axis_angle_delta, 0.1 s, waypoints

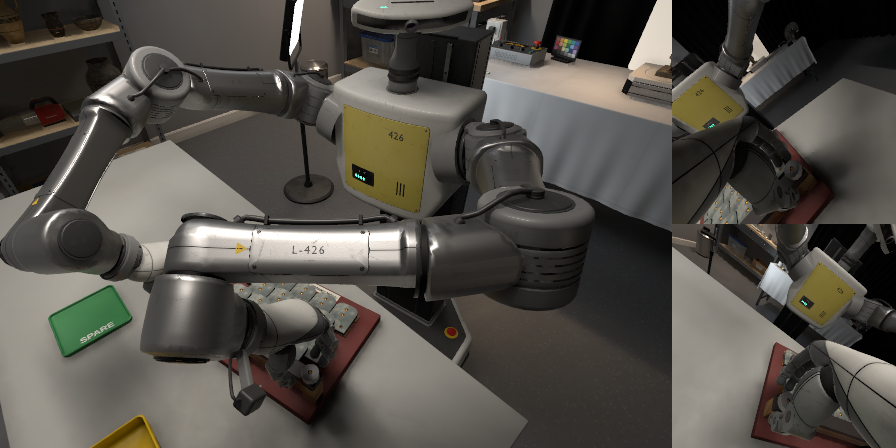R 609 -77 81, 0 0 -100, -99 14 0, 38, tips 14 24 134, 26 78 136, 7 78 135, -11 44 71. L 585 176 81, -1 -1 -100, 99 -14 -1, 38, tips 14 -24 134, 26 -79 136, 7 -78 135, -11 -43 72. Base. Camera 772 408 589, -58 -50 -64, -63 78 -4

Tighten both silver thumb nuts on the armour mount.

right position: -0.1 0.0 1.1; rotation: 0.89 -0.38 -0.24 0.1; gripper: 3.8; thumb: 0.0 0.0 0.0; index: 0.0 0.0 0.0; middle: 0.0 0.0 0.0; ring: 0.0 0.0 0.0
left position: 0.1 0.0 1.0; rotation: 0.26 -0.14 0.96 0.4; gripper: 4.0; thumb: 0.0 0.1 0.0; index: 0.0 0.0 0.0; middle: 0.0 0.0 0.1; ring: 0.0 0.0 0.0
base: 0.0 0.0 0.0
